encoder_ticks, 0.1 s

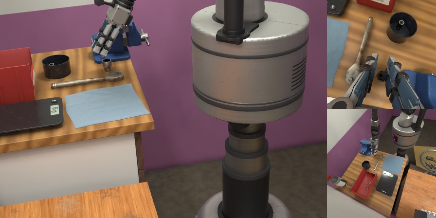R joints -3 42 128 123 26 15, 481 118 95, 37 39 -84, 73 -68 1, 23. Torso joints 205. Camera -617 1329 731, 51 -71 -48, -83 -55 -6
2016,2526,3507,3450,2348,2213,23,205

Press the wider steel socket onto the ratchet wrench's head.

2018,2527,3511,3453,2349,2210,23,205
